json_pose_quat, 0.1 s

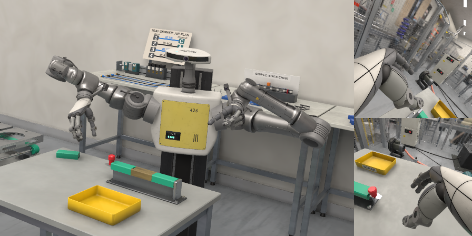R 498 -342 142, 18 38 -91, 91 -42 0, 70, tips 12 9 134, 26 99 135, 6 93 135, -11 43 71. L 549 155 259, 67 -66 -33, -73 -67 -14, 42, tips 12 -9 134, 16 -88 135, 7 -47 80, -11 -44 71. Camera 2312 161 693, -97 -9 -24, -11 99 8
{"right": {"position": [0.498, -0.342, 0.142], "rotation": [0.116, -0.822, -0.527, -0.182], "gripper": 0.070, "thumb": [0.012, 0.009, 0.134], "index": [0.026, 0.099, 0.135], "middle": [0.006, 0.093, 0.135], "ring": [-0.011, 0.043, 0.071]}, "left": {"position": [0.549, 0.155, 0.259], "rotation": [0.178, 0.730, -0.365, 0.550], "gripper": 0.042, "thumb": [0.012, -0.009, 0.134], "index": [0.016, -0.088, 0.135], "middle": [0.007, -0.047, 0.080], "ring": [-0.011, -0.044, 0.071]}}

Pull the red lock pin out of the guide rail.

{"right": {"position": [0.498, -0.342, 0.143], "rotation": [0.117, -0.822, -0.527, -0.182], "gripper": 0.060, "thumb": [0.012, 0.013, 0.134], "index": [0.026, 0.088, 0.135], "middle": [0.006, 0.088, 0.135]}, "left": {"position": [0.553, 0.109, 0.247], "rotation": [0.185, 0.720, -0.434, 0.508], "gripper": 0.030, "thumb": [0.014, -0.019, 0.134], "index": [0.016, -0.082, 0.135]}}
